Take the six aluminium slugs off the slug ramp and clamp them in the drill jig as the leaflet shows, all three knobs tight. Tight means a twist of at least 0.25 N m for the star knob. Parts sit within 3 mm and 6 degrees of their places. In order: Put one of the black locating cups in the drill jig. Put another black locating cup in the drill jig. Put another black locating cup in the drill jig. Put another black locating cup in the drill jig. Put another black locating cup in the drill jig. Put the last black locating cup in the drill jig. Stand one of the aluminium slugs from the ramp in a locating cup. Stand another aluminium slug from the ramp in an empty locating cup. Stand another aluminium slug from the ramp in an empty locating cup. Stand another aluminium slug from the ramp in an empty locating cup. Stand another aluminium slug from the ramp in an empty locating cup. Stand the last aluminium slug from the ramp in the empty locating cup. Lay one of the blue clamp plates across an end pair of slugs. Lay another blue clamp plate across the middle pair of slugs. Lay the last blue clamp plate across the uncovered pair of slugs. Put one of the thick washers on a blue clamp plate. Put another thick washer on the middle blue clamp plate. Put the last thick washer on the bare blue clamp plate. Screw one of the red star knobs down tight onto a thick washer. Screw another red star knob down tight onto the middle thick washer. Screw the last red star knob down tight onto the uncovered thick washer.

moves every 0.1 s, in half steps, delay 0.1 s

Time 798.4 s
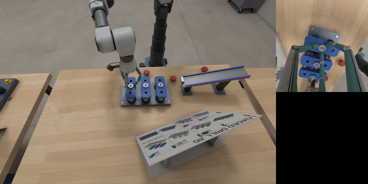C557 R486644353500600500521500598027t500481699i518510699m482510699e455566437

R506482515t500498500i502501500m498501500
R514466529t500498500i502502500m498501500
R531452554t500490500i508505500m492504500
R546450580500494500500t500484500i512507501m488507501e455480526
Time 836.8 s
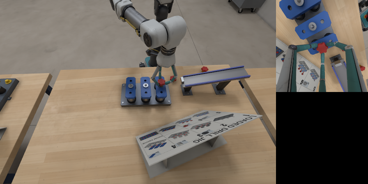C557 R529637354500600500592500540038t500475698i523511699m480515698e478564428

R502496503501646502500i467488488m524479489
R503496505500608500500
R503496505498564501500i464491487m520476489
Ri462493487m518474490
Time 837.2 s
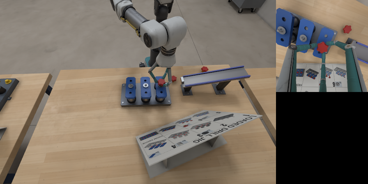C557 R529637353500600501598500479038t500475698i527508699m484518698e478564428

Ri461495487m517472490
R504494507500506500500i461496487m516471490
hold
Rt501516495i473491491m516483493
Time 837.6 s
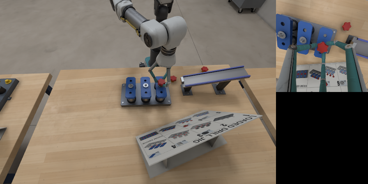C557 R529637353500600500597501475038t500475698i526509699m483517698e478564428

Rt500505499i490499498m504492498
R504496507500506500500t500499500i501500500m499500500
R504494507500504500500t500499500i501501500m499500500
Rt500499500m499500500
R502494503t500499500i502502500m499500500
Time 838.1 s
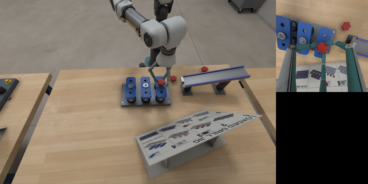C557 R529637354500600501596501473043t500473699i528509699m481519698e478564428

R503488505t500495500i504504500m494501500
R506464510t500487500i508508500m485503500
R510440517500492500500t500483501i511511501m482504501e490470503
R518428536500464500500t500483501i513511500m483506501
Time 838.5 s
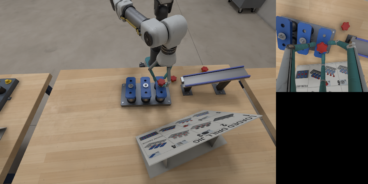C557 R529635354500600501596500473062t500462699i534516699m470521699e478563428

R523432556500430500500i509508500m489504501
R529452571500398500500
R533474578500380500500
R531492577500372500500m499500500
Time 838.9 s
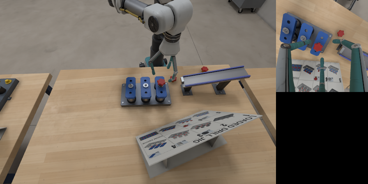C557 R533625362500600500600500509090t500449700i545525700m456526700e473559429

R530502573500368500500
R528508569501366502500
R531512565501366502500
R535516561501366502500
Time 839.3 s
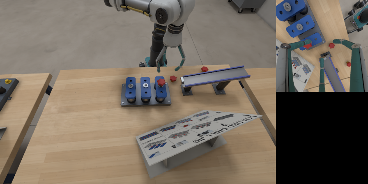C557 R537625372500600499576501565090t500448700i545526700m456526700e469559430

R538518554502366499500
R543518547502366499500
R547518537502366499500
R552520523500366500500
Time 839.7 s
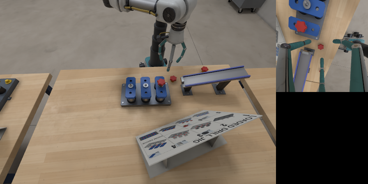C557 R542629381500600500504500600090t500448700i545526700m455526700e469561431

R556524509500366500500
R553534499500366500500
R544546496500366500500
R531560494500368500500
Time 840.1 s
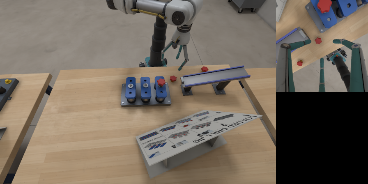C557 R550633383500600500437500578090t500448700i545526700m455526700e476563429

R522570494499368498500
R517578497499374498500
R513582499499384498500
R508580502498412501500
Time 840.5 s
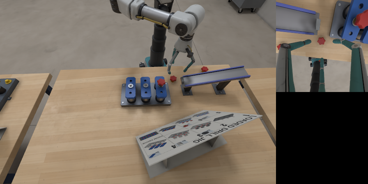C557 R554644381500600500402500519090t500448700i545526700m455526700e479568428

R505572501498442501500
R504548502497470499500
hold
R501508502499496498500
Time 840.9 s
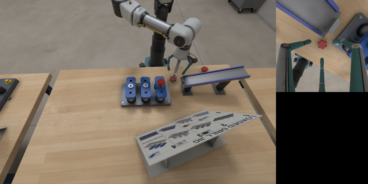C557 R555655381500600500401500487090t500448700i545526700m455526700e480572429

hold
hold
hold
R499516503t500503500i497499500m502499500
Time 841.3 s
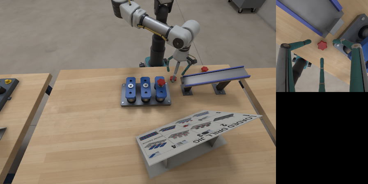C557 R555656381501600500401501486090t500448700i545526700m455526700e480572429

R498534504t500508500i493496500m507496500
R497544502t500512500i490494500m510494500
R498538501t500512500i490494500m510494500
R498522501t500512500i489494500m511494500
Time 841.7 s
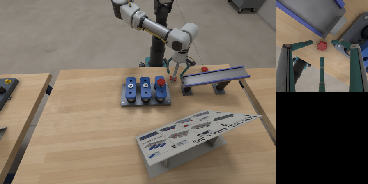C557 R554661381501600500401501486070t500459700i536521700m464521700e480575429

R500510504500502500500t500512500i489494500m511494500
Rt500513500i489494500m511494500
R502500503500500500500t500502499i498499499m502499499
Rt500507498i491495497m509494497
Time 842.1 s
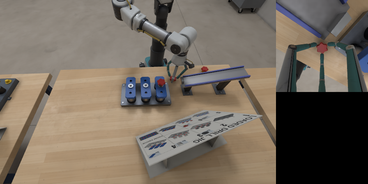C557 R554663381501600500401501486043t500473700i525514700m476515700e480576429

R501496502t500515496i481489494m519488494
R501482502t500521494i473484491m527485491
R501464502i474485491
R503440501
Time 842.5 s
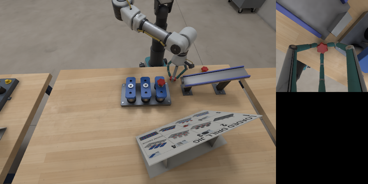C557 R554663381501600500401501486040t500475699i524514699m477513699e480575429

R504426502
R504438502
R504460502
hold
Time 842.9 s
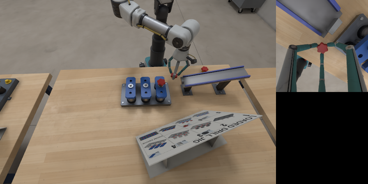C557 R554653381501600500401501486040t500475699i524514699m477513699e479571429

hold
hold
hold
R485466506500484500500
R464436509500468500500
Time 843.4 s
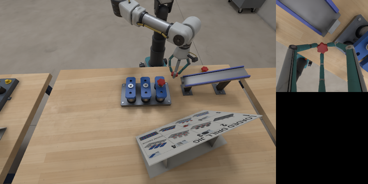C557 R554652381501600500401501486040t500475699i524514699m477513699e479570429

R427414514500444500500m527487491
R397414518500426500500
R381424506500410500500
R377434488500402500500
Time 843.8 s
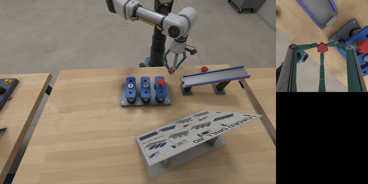C557 R546642382501600500407501463040t500476699i524514699m477514699e470566431

R385442461501396502500
R393446439501394502500
R404448422501394502500
R409448411500398500500
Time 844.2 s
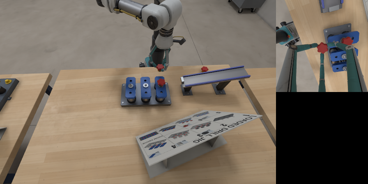C557 R525632376501600500445501416040t500476698i524514699m477514699e458560435

R415452408500408500500
R422460409498420501500
R439484422498440501500
R456508440498458501500
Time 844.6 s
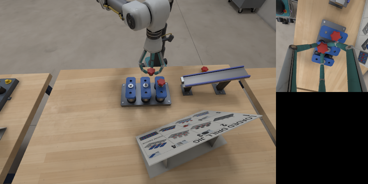C557 R512625361501600501491501400040t500476698i524514699m477514699e461556434

R474528464498476501500
R488534484
R498526497
R501514502498498501500
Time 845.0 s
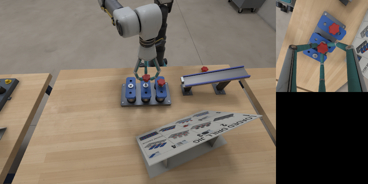C557 R508629354501600501505501400040t500476698i524514699m477514699e464558433

hold
Rt500518495i473486491m527488491
R502498503498500501500
hold
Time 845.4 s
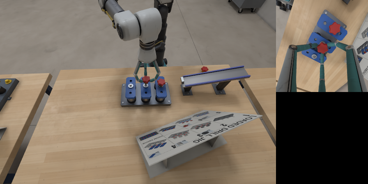C557 R508631354500600501505501400040t500476698i524514699m477514699e464558433

hold
R499502503
R497508502
R498514501
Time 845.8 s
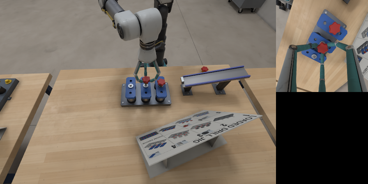C557 R508631354500600500505500400040t500476698i524514699m478514699e463559433

R500516500
R503514501
R504510502500500500500t500517495i472487490
R503506505
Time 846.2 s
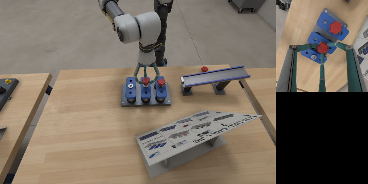C557 R507634354500600500505500400040t500476698i524514699m478514699e464560433

hold
hold
hold
hold
hold
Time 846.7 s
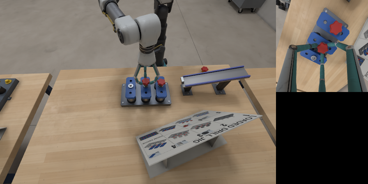C557 R508635354500600500505500400040t500476698i524515699m477514699e464560433

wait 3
R502498503500504500500
R502500503500512500500
R502502503500530500500
R502502503500554500500
R502502503500588500500i472486490m528488490
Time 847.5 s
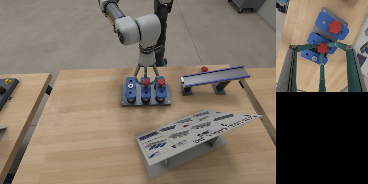C557 R507636354500600500493500400040t500476698i524515699m477514699e464561433

R502500503500620500500
R501500502500640500500e503498498
R501500502500652500500
R499498503500654500500
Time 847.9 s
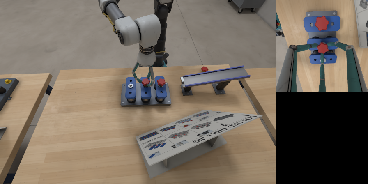C557 R508636354501600500432501427040t500476698i525514699m478515699e464560433

R499498503500656500500i470488490m526487491
R499498503500656500500
R499498503500658500500
R498498504500658500500
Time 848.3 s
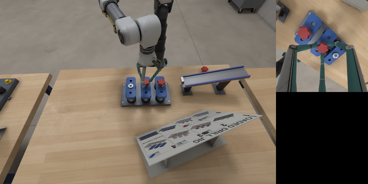C557 R508636354501600499400501501040t500476698i525514699m478514699e464560433

R498500504500658500500
R498500504500656500500
R498500504502656499500t501517496i469490490
R498498504502656499500
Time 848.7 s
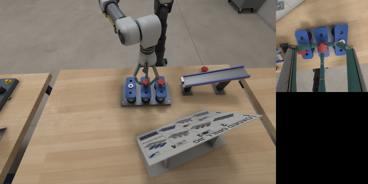C557 R508636354500600499434501575040t500475699i525514699m478514699e464561433

R499498505503658501500
R499498505501658502500t501517495i469489489m526489491
R500498507501658502500
R500498507500656500500
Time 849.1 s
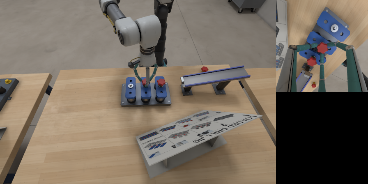C557 R508636353500600499513501599040t500475699i524514699m477513699e464561432

R501498509500656500500
R501498509500656500500
R501498509502656499500
R502498508502656499500
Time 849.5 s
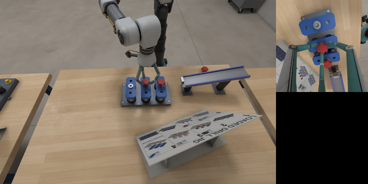C557 R507636354500600499582501557040t500475699i523514698m476513699e464562433

R502498508502656499500t501517496i471487490m529491491
R504498507500658500500e505500497
R504498507500658500500
R506498506500656500500t501516496i473486491
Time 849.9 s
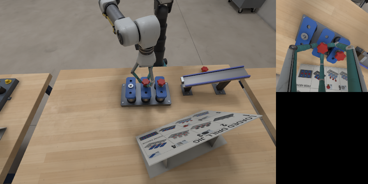C557 R507636354500600500599500487040t500476699i523515698m476513699e464562433

R505498504502648499500
R505498504502610499500
hold
hold
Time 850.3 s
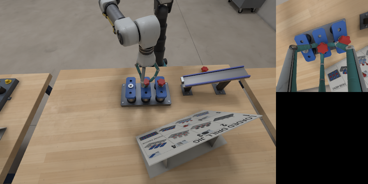C557 R507636354500600501562501422040t500476699i524514699m477514699e464562433

hold
hold
hold
R505496501500496500500t501511497i478490493m522492494
R507494500500490500500t500504499i492497498m507497498
